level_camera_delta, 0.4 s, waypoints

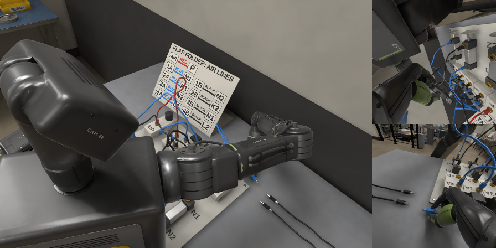R 312 809 521, 28 88 -38, -81 0 -59, 2, tips 15 34 124, 16 57 125, 6 44 63, -10 42 56, -21 41 52. L -157 610 517, 86 34 38, -40 0 92, 11, tips 15 -28 124, 15 -66 125, 6 -43 74, -10 -40 66, -21 -39 60. Base. Camera 826, 4 71 70, 100 -6 0

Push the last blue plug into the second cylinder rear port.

R500473499500500500498t501515495i502487495m500501499r499501499l500501499 L500500499500500500501t500500500i500500500m500500500r500500500l500500500 B500500500
